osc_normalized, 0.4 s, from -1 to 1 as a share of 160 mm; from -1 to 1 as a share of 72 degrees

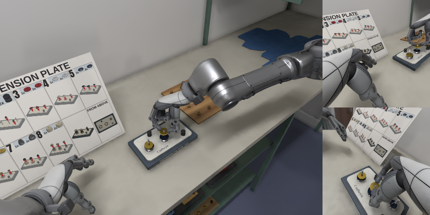R 542 -143 66, -13 30 -94, 91 42 0, 9, tips 17 33 122, 18 68 124, 7 48 70, -11 45 62. L 532 127 78, -6 -45 -89, -91 40 -15, 104, tips 9 10 133, 25 -112 135, 6 -113 135, -11 -113 131. Base. Camera 189 160 601, 56 -47 -68, -67 -74 -4

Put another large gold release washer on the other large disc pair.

[-0.001, -0.005, -0.070, 0.000, 0.000, 0.000, 1.00, 0.000, 0.000, 0.000, 0.000, 0.000, 0.000, 0.000, 0.000, 0.000, 0.000, 0.000, 0.000, 0.000, 0.000, 0.000, 0.000, 0.000, 0.000, -1.00, 0.000, 0.000, 0.000, 0.000, 0.000, 0.000, 0.000, 0.000, 0.000, 0.000, 0.000, 0.000, 0.000, 0.000, 0.000]
